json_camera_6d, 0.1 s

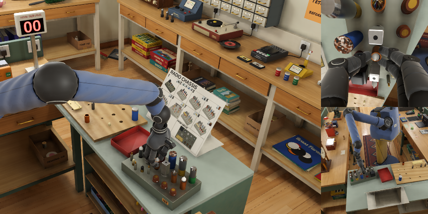R -11 225 1565, -5 75 66, -74 42 -53, 15, tips 0 -18 176, 15 19 178, -15 19 178. Base. Camera 1127, 6 -84 -53
{"arm": {"position": [-0.011, 0.225, 1.565], "rotation": [0.675, 0.507, -0.536, -0.737, 0.418, -0.532], "gripper": 0.015, "thumb": [0.000, -0.018, 0.176], "index": [0.015, 0.019, 0.178], "middle": [-0.015, 0.019, 0.178]}, "base": [0.000, 0.000, 0.000]}

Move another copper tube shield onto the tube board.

{"arm": {"position": [-0.011, 0.222, 1.563], "rotation": [0.675, 0.508, -0.536, -0.737, 0.417, -0.533], "gripper": 0.000, "thumb": [0.000, -0.009, 0.172], "index": [0.015, 0.009, 0.175], "middle": [-0.015, 0.010, 0.175]}, "base": [0.000, 0.000, 0.000]}
